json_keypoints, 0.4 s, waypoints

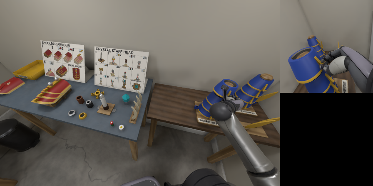R 353 -553 228, 77 -50 -40, -55 -83 -1, 1, tips 13 32 104, 20 45 105, 5 45 105, -8 36 47. Base. Head -15 46. Camera 127 -23 627, 67 -18 -72, -26 -97 0
{"arm": {"points": [260.9, -492.9, 275.3, 358.9, -544.4, 227.9, 347.3, -561.9, 227.6], "thumb": [12.7, 31.5, 103.5], "index": [19.9, 44.9, 105.1], "middle": [5.1, 45.2, 104.6], "ring": [-8.5, 36.4, 46.5]}, "base": [0.0, 0.0, 0.000], "head": [-0.262, 0.802]}

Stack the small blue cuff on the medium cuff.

{"arm": {"points": [260.8, -493.0, 269.4, 358.6, -544.8, 222.1, 347.6, -561.5, 221.8], "thumb": [18.7, 67.5, 80.5], "index": [14.4, 23.5, 92.9], "middle": [3.2, 26.5, 92.3], "ring": [-8.4, 35.1, 46.9]}, "base": [-0.1, 0.1, 0.001], "head": [-0.257, 0.805]}
